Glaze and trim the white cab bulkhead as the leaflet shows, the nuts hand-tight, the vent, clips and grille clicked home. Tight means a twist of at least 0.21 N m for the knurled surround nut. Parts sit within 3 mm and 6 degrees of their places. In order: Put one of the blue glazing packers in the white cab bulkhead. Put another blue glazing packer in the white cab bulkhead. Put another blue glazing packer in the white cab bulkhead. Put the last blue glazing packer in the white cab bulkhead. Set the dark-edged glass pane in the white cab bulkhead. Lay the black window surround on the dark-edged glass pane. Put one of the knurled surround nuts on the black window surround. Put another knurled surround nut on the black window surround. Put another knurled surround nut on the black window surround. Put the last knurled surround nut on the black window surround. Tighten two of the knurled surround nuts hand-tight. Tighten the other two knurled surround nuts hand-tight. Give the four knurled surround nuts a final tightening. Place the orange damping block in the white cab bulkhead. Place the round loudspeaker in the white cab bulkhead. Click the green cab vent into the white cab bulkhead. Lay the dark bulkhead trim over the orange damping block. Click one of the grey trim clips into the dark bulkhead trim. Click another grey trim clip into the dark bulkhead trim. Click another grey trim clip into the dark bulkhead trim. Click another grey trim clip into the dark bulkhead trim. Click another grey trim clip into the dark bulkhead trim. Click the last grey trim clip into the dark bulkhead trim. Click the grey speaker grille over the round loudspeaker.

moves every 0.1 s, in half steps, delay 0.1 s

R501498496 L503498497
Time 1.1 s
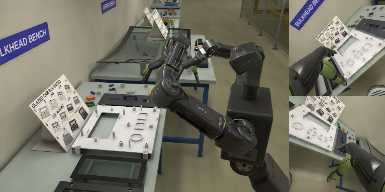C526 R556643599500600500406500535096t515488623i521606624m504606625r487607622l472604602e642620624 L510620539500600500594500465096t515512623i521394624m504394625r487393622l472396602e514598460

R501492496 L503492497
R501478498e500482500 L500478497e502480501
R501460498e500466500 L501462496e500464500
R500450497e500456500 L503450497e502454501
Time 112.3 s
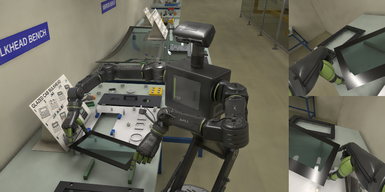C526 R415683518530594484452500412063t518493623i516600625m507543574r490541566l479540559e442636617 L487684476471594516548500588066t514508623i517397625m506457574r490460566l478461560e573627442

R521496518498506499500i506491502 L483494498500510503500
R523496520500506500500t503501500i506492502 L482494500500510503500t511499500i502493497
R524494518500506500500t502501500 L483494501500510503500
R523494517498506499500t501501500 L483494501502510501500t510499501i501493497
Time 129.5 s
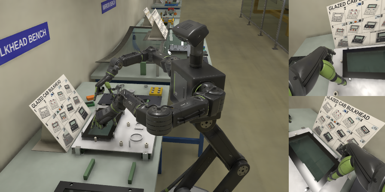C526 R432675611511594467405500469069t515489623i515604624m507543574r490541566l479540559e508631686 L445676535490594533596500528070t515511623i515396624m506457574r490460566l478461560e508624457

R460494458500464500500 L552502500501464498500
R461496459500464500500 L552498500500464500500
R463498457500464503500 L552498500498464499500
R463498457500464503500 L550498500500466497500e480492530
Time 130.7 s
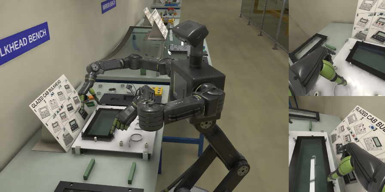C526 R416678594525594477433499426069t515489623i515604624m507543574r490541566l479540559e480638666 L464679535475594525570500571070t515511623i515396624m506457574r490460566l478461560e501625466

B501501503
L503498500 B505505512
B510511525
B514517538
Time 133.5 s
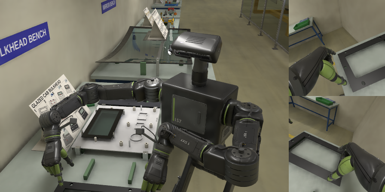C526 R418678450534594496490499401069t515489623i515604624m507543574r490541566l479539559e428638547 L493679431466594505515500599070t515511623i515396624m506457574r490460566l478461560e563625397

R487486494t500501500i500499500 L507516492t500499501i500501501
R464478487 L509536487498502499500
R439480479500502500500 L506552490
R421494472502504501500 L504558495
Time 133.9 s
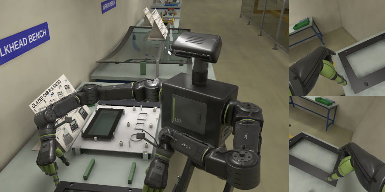C526 R413675448534594496489499401066t515490624i515599626m507543574r490541566l479539559e428637544 L493685429466594505516500599068t515510624i515398625m506457574r490460566l478461560e564628397

R426522473 L504548498e500528500
R439552479 L504534501e500518500
R467572490499502502500 L503516503e497506500
R489578498
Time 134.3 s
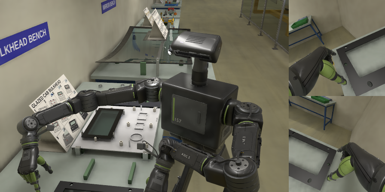C526 R397683443535594496488500401065t515490623i515598626m507543574r490541566l479539559e429639529 L494694429466594505516500599067t515510624i515399625m506457574r490460566l478461560e564634397

R499564504e505528485
R502536501e505510488
R503520500 L504500498
hold
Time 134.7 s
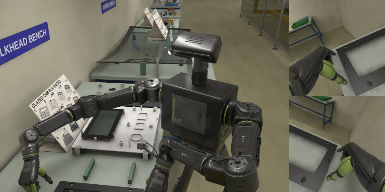C526 R396695443534594495487500401065t515490623i516598626m507543574r490541566l479539559e430644526 L494695429466594505516500599067t515510624i515399625m506457574r490460566l478461560e564633397

L503498500
hold
hold
hold
R506508500 L500514500
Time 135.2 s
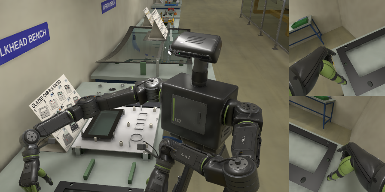C526 R396696443534594495487500401065t515490623i516598626m507543574r490541566l479539559e430645526 L494695429466594505516500599067t515510624i515399625m506457574r490460566l478461560e564634397

R506520500 L498530499502498501500
R504528498503502500500 L500536500
R504528498 L500532500
R504522501500500500500 L503522500
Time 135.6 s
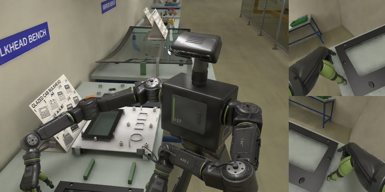C526 R397701443534594496486501401065t515490623i516598626m507543574r490541566l479539559e431647525 L493701429466594505515500599067t515510624i515399625m506457574r490460566l478461560e563637397

R504512501 L503514500
R504504501 L503506500
hold
hold
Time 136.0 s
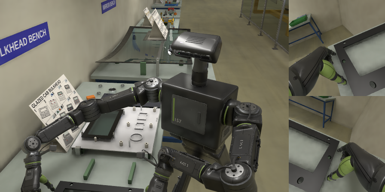C526 R397704443534594496487500401065t515490623i516598626m507543574r490541566l479539559e431649524 L493704429466594505515500599067t515510624i515399625m506457574r490460566l478461560e563640398

hold
R508498499 L499498502
R514498499 L493498502
R514496499 L492498503
R513496500 L493498502
R514496499i500505498 L492498501
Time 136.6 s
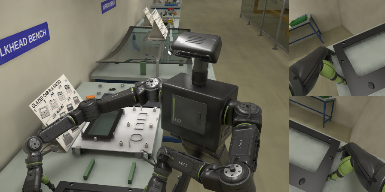C526 R398704442534594496487500401065t515490623i515598626m507543574r490541566l479539559e431649525 L491704429466594505515500599067t515510624i515399625m506457574r490460566l478461560e562640398

R514496499i501506498 L490498502
R514496499i501507498 L492498503i502498499
R513494498t503500500i502507498 L495494503t504499501i503497500
R512476495t505500500i504507498 L496474502t505499501i504497500
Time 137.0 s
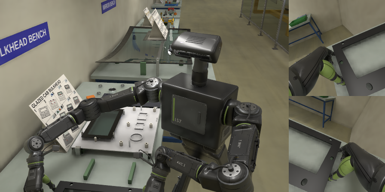C526 R399704443533594496486500401066t512491623i513600625m507543574r490541566l479539559e431649527 L490704429466594505514500599067t511510623i512398625m506457574r490460566l478461560e561641399

R512450495 L494452500t506499501
R514426496t507498500i505505499 L496428502t507501500i505499500
R517420499t508497500 L497418503t509501500i506499500
R523434501498500499500i506505499 L500432497500506503500
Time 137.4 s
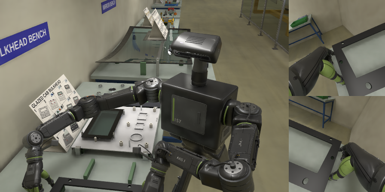C526 R399695443533594496486500401065t511493623i513603624m507543574r490541566l479539559e430645529 L490696429467594505514500599067t511509624i512397624m506457574r490460566l478461560e562636398

R526454504498504499500t509497499i506504499 L501454490500510503500t509500500i506498500
R526476507500506497500t510499499 L499474486500510503500t510500500i507498500
R523486510500508497500t511500500i507504499 L493486484500512503500
R524492512498508499500t512501501i507503500 L492490482500514503500i507498500
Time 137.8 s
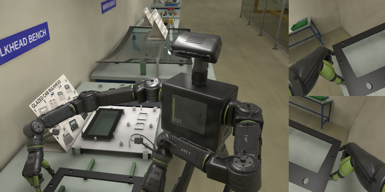C526 R401685444533594494482500402065t512493623i513604624m507543574r490541566l479539559e428642534 L491686427467594506518500598067t512509623i513398625m506457574r490460566l478461560e566631396

R525494514498508499500i507502500 L493490484500514503500t510501501i507498500
R525494514498508499500t512499500 L492490485500514503500
R525494511498508499500t512499500i507501501 L492490485500514503500t511501500i507498500
R525494511500510497500t512499500 L490490484500514503500
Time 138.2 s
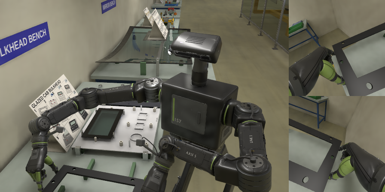C526 R402685448532594491473500404064t513495624i514605624m507543574r490541566l479539559e428641542 L491686422468594509527500596067t513509624i515397625m506457574r490460566l478461560e572630394

R526494512500510497500t512499500i507500501 L489492485502514501500t511500500
R528494511498508499500t513499500 L490492487502512501500t511501500
R528494511498508499500 L490490487502512504500t512500500
R528494511498508499500i506500501 L490490487500514506500
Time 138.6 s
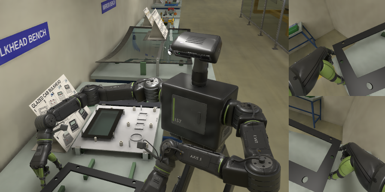C526 R404684452531594489465500406064t515494624i515604624m507543574r490541566l479539559e429640549 L491685418469594512535499594067t514509624i516397625m506457574r490460566l478461560e577629393

R528494511498508499500 L490490487500514503500
R529494509500508497500t511500500i506499501 L488492487500512503500t513498500i505499500
R528496508500508497500t510500500 L488492487500512503500t512497500
R529496509498508499500t509500500 L489492488500512503500i504499499
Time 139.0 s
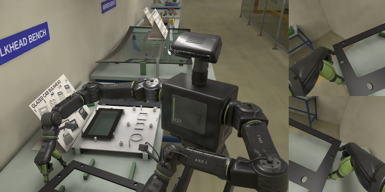C526 R406684456530594486457500410065t516494624i515603625m507543574r490541566l479539559e430639555 L490685414470594515543500590067t514509623i517397625m506457574r490460566l478461560e582629392

R529496509498508499500t508500500 L489492488500512503500t511497500
R529494509498508499500 L489492488500512503500t510498500i503499499
R529494509498508499500t507500500 L488492490500512503500
R529496509498508499500t506500500i505499501 L488492490500512503500i502499499
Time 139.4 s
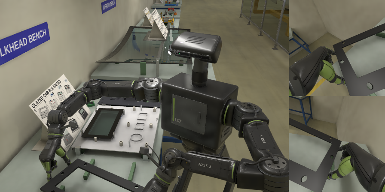C526 R409684459529594484450500413065t517494624i516604624m507543574r490541566l479539559e431638561 L489685410471594517550500586066t515508623i517397625m506457574r490460566l478461560e585629392

R530496508498508499500 L488492490500512503500
R530496508498508499500t505500500 L488492490502512501500t509499501i502498499
R530494508498508499500 L488492490502512501500t508498501i502497499
R530494508498508499500t504500500 L487492491500512503500t507497501
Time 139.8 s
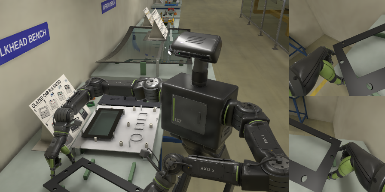C526 R412683462527594481443500418064t517494624i516604624m507543574r490541566l479539559e433636566 L487684406473594520558499582066t513508623i516398625m506457574r490460566l478461560e587629391

R529496506498508499500 L487494491500512503500i502496498
R529496506498508499500t503500499 L485494493500512503500i502495498
R530496508500508500500 L487494494502512501500
R532496506500508500500i505498501 L487494494502512501500t508498500
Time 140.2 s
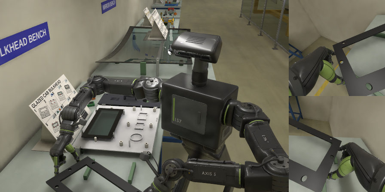C526 R416683465526594478436500423064t517494624i516604624m507543574r490541566l479539559e434635570 L485684403474594522564500577066t512508623i515397625m506457574r490460566l478461560e588629391

R532496506498508499500t503500500i504497501 L485492493500512503500i503495498
R532496506498506499500t502500501 L485494495500512503500i503495498
R532496506498506499500 L485494495500512503500t508498501i503495498
R531494503498508499500 L485494495500510503500t508499501i503495498
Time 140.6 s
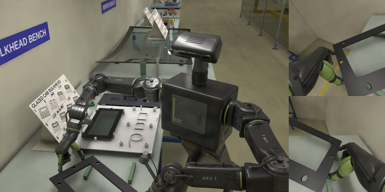C526 R420683468524594476429500429064t516495624i515604624m507543574r490541566l479539559e436634573 L483684400476594524571500571065t511506623i515396624m506457574r490460566l478461560e588628391

R531494503500508500500t503500500 L485494495502512501500
R531496503500506500500i506497502 L484494497502512501500i503495498
R531496503498506499500t503499499 L484494497500512503500t509498501i503495498
R533496502498506499500i506496502 L484494497500512503500i503495498
